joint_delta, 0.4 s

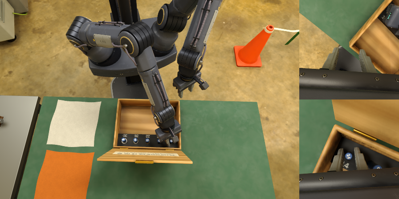R joints -50 77 -32 81 20 14 7, 559 102 60, 42 12 -90, 27 -96 0, 23. L joints -3 15 8 127 -43 41 65, 374 200 214, 16 6 -99, 37 -93 0, 45. Torso joints 592. Base. Camera 689 -24 1002, -37 7 -93, 20 98 -1

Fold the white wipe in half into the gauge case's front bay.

R480464481501496557498500 L500500500500500500500500 B500500500
